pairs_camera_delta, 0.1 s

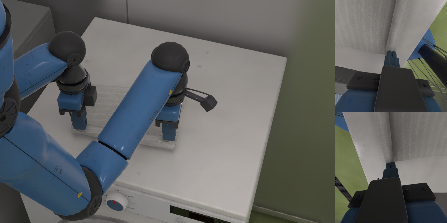R 4 52 1186, -1 69 73, 14 -72 68, 2. L -206 27 1209, -1 69 73, -15 72 -68, 1. Camera 1820, 1 -68 -73

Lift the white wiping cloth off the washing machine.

R: position x=+2 y=-8 z=+9 rotation rx=-0.7 ry=-0.2 rz=+0.1 grip=+2 | L: position x=+2 y=-9 z=+9 rotation rx=-1.3 ry=-0.3 rz=+0.2 grip=+2
